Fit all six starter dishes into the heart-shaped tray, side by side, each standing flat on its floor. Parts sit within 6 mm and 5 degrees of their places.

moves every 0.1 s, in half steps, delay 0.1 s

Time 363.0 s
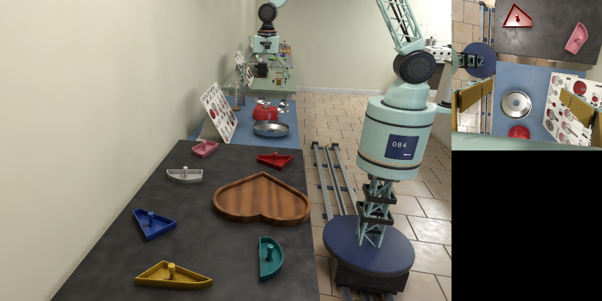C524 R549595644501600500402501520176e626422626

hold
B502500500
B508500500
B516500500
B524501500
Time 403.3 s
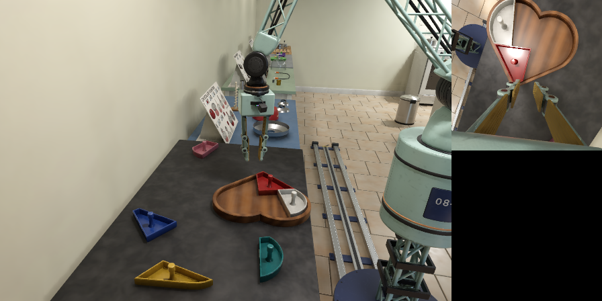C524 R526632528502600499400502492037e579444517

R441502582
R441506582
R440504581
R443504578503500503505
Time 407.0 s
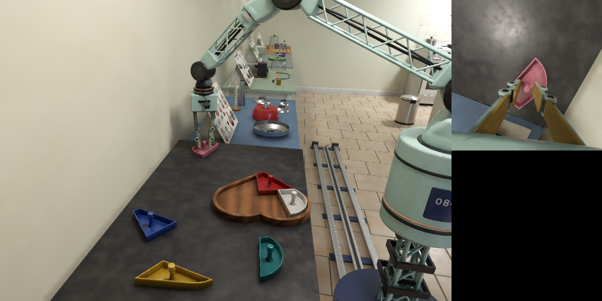C524 R477652598501600500400501492039e558492557

hold
hold
hold
hold
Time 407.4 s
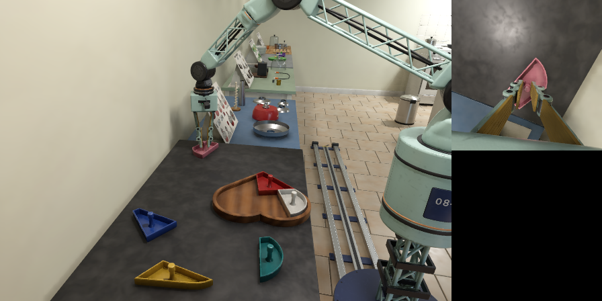C524 R477652598501600500400501492017e557492557

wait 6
R498498499
R497494501
R499488502
R500482500
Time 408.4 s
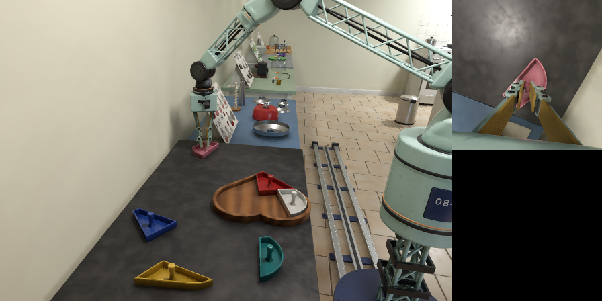C524 R477652598501600500400501492016e558491557

R500480500
R500478500
R503472499
R504466493
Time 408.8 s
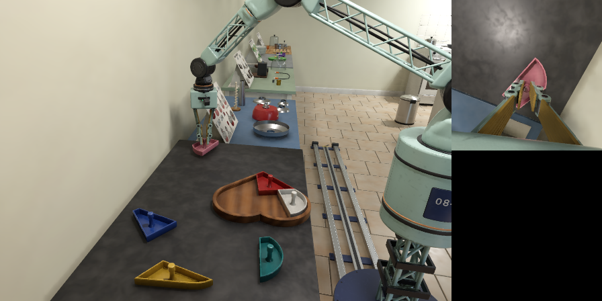C524 R477647598501600500400501492016e559488556

R510460482
R516458471500496500500
R521460461501494498500
R525464449499492497500
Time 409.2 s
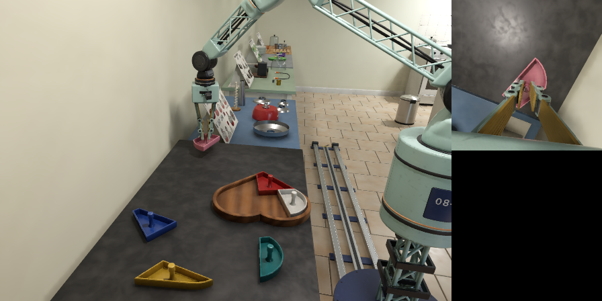C524 R479640595500600501400500490016e562481553

R529472438499490497500
R533476431499488497500
R539478427499488497500
R543482426497488497500
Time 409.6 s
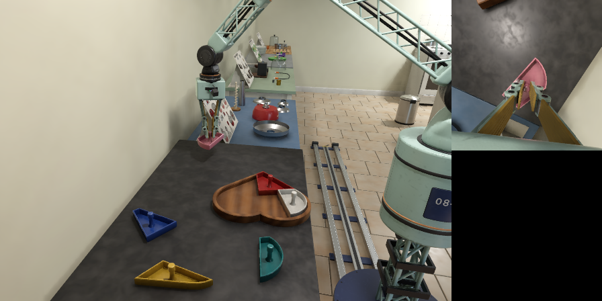C524 R486633580499600501402500482016e567466542

R544486424497488497500
R542488423497488495500
R540488423497488495500
R540490423497488497500
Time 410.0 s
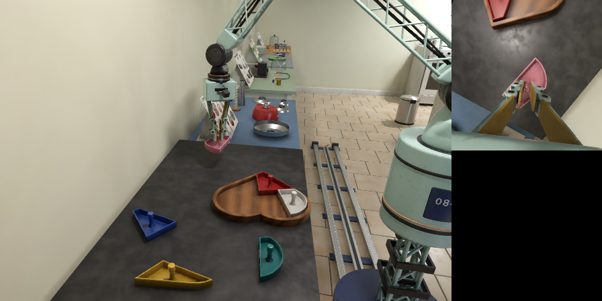C524 R496630563500600501404500473016e571457533

R538492424497488497500
R537492426497488497500
R536494428497488497500
R538496428497488497500
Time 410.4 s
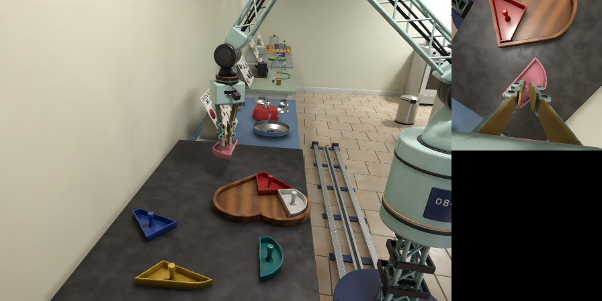C524 R504629546500600501407500464016e575450523

R536498428499488497500
R538498428499488497500
R541498427499490497500
R545498427497490497500
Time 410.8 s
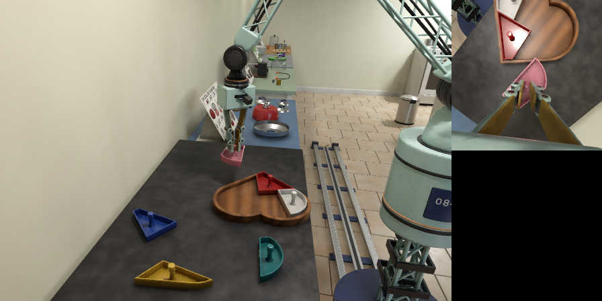C524 R512628530500600502410501456016e577445513

R543500426497488497500
R540500425497488497500
R540498423497488497500
R542500425498488499500
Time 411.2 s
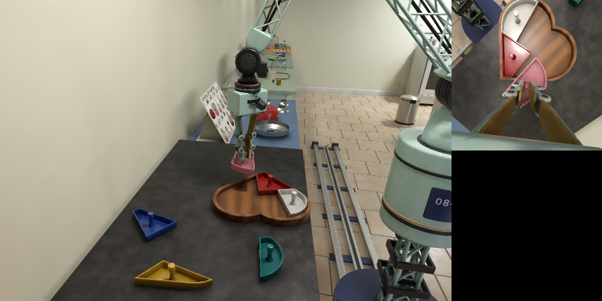C524 R522628513501600501415501448016e580441503

R545500428498488499500
R543502428497488497500
R542506425497488497500
R540510423497490497500
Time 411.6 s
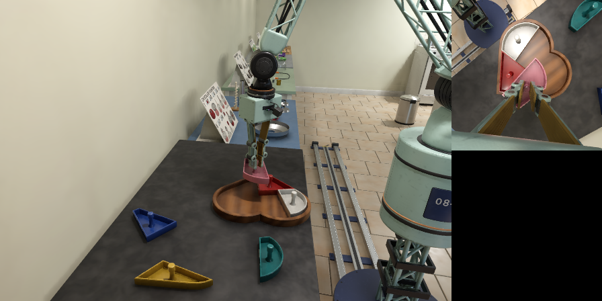C524 R531629497500600501420501440016e583438492

R536512428498492499500
R530516436498494499500
R526520447
R520524458
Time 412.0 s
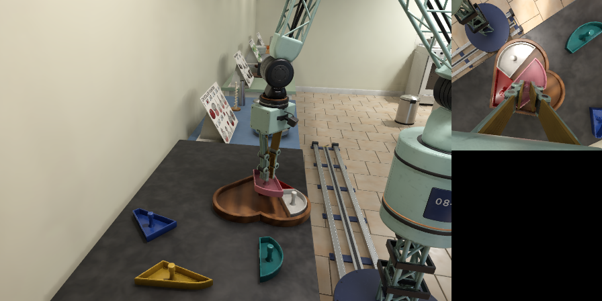C524 R539633481500600502423501436016e582438482

R514528471
R508528482
R503522491
R501518498498500499500
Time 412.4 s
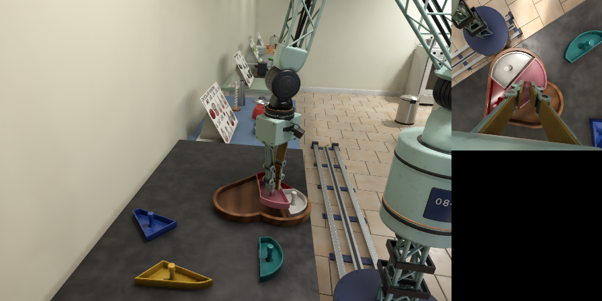C524 R542639476501600501423501436016e578442479

R500510500
hold
hold
hold
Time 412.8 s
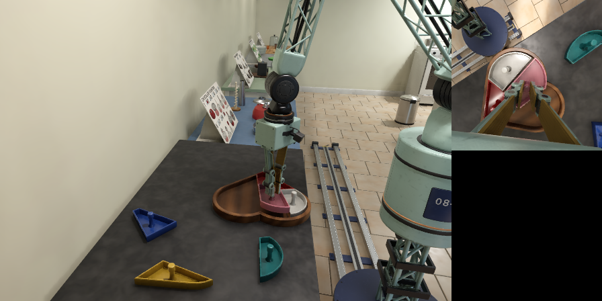C524 R542641475501600500423501436016e577443479

hold
R501500503
R503500503
R505500504
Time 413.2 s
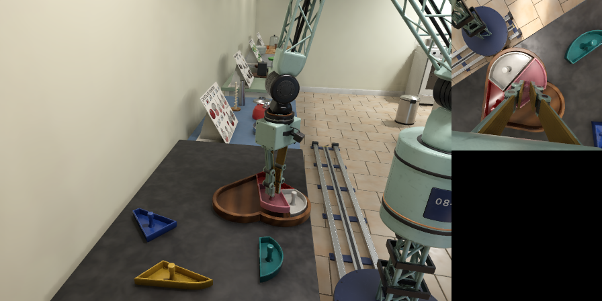C524 R542641476501600500423501436016e577443479

R503502503
hold
R498502499
R498504499
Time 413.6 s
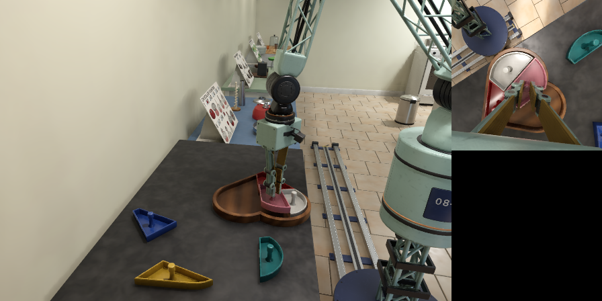C524 R542641476501600500423501436016e576444479

R497506501
R499508502
R500506500
R500508500
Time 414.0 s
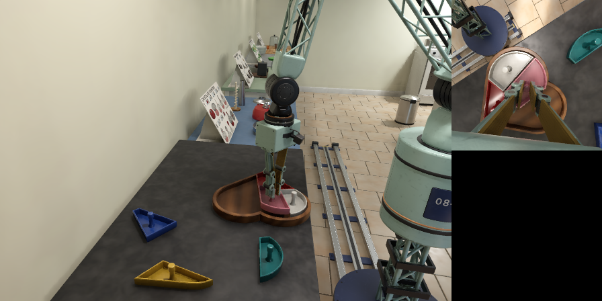C524 R542643476501600500423501436016e575445479

R502508501
R502508501
R502506501
R500504500
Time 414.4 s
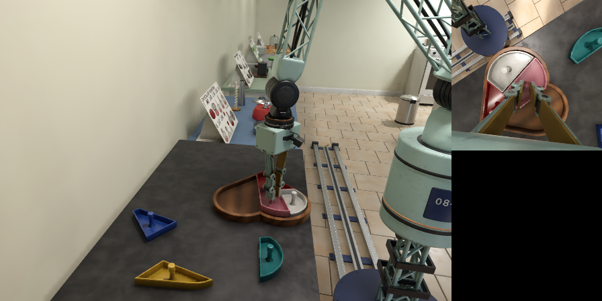C524 R542645476501600500423501436016e573447479

R500504500
R500504500
R500506500
R500506500
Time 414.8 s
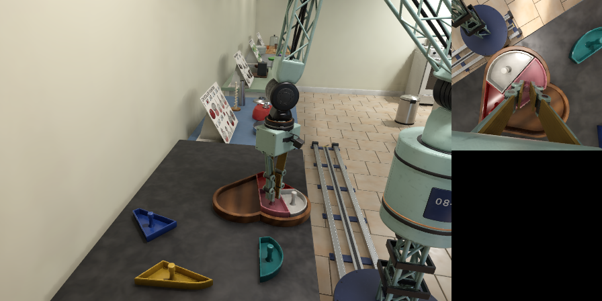C524 R542646476501600500423501436016e572448479

R500508500
R500506500
R500504500
R502502501
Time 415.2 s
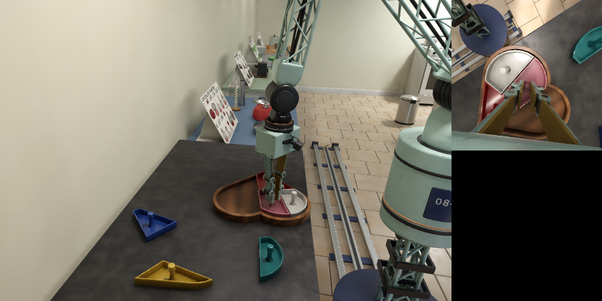C524 R542648476501600500423501436016e571449479

hold
R500502500
hold
R500498500
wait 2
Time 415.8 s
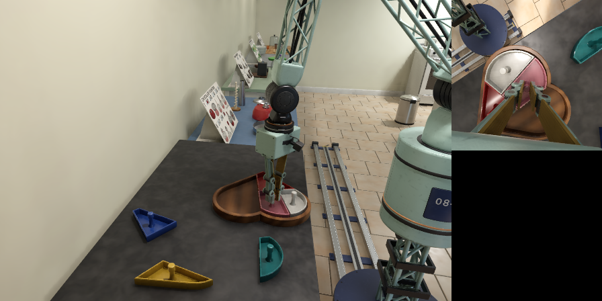C524 R542648476501600500423501436016e571449479

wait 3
R500500500
R503500499500498500500
hold
R502500501
hold
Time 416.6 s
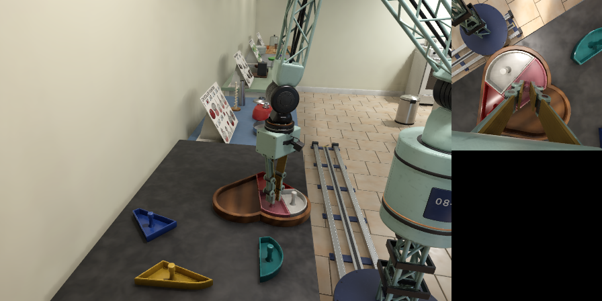C524 R543648476501600500424501435016e571449479

hold
hold
R500498500
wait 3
R500500500500500500519
hold
R500500500
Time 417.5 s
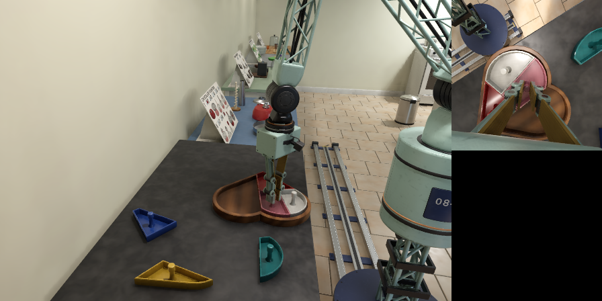C524 R543648476501600500424501435018e571449479

hold
R500500500
R500494500
R498486499
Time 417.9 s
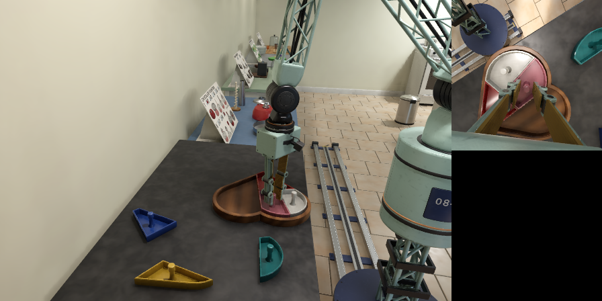C524 R543648476501600500424501435035e571449479

R500474500
R500466500
R501462498
R501464498
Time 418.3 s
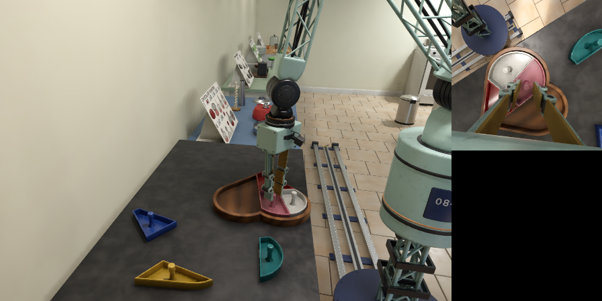C524 R542643476501600500424501435035e575445479

R500472500
R502482501
R500492500
hold
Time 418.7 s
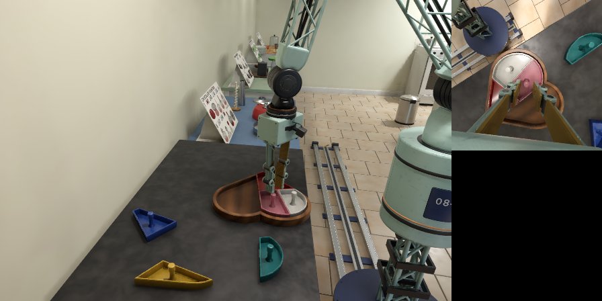C524 R543637476501600500424501435035e580440480

hold
hold
R492498491
R483496482
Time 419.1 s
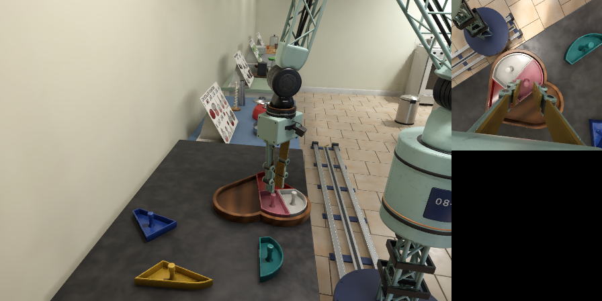C524 R543636476501600500424501435035e580440479

R470492471
R460490462500500500504
R447488444
R438486433
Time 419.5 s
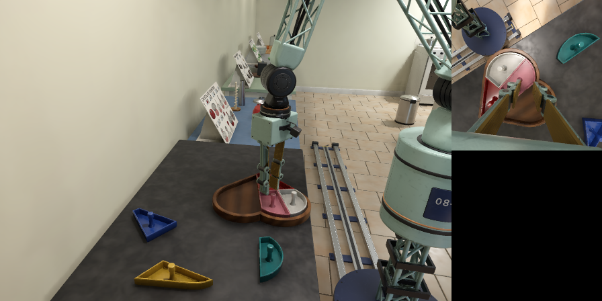C524 R536635470501600501424501435036e580441476

R431488427500500500497
R429492428
R428496426
R430496426
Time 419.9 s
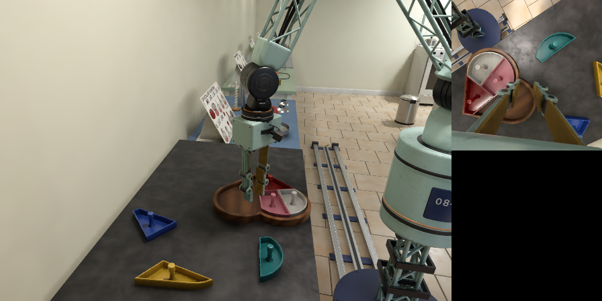C524 R520632453502600502424503435036e576446463

R430498426
R429500428497500503503
R431502429
R431504429
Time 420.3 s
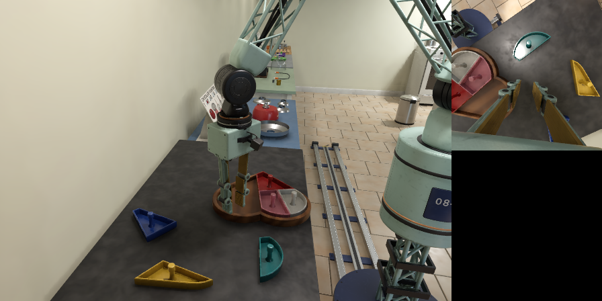C524 R504631437503600502424503435037e571454454

R429506428
R428506430
R430506431
R433506429
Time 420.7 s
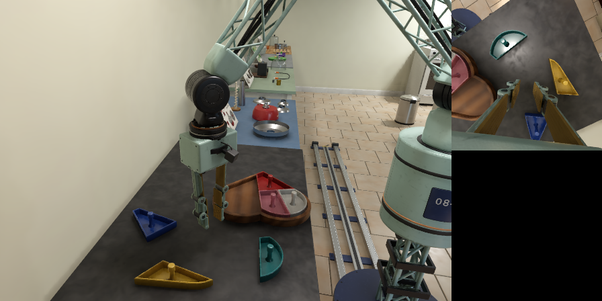C524 R489632421503600502424504435039e565465446

R435508430496500505504
R438510433
R447510443
R457512452
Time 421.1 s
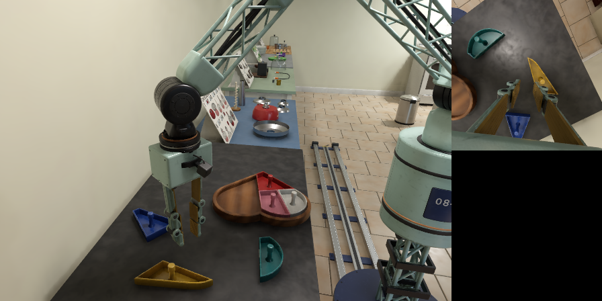C524 R475633406503600502424503435043e559477438

R469510467
R478510478
R489506490
hold
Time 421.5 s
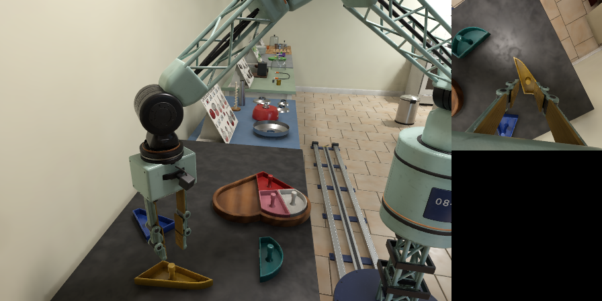C524 R468635399502600501424502435043e557482435

R502500501499500502503
R500500500499500502503
R500502500500500500503
R499500502500500500496
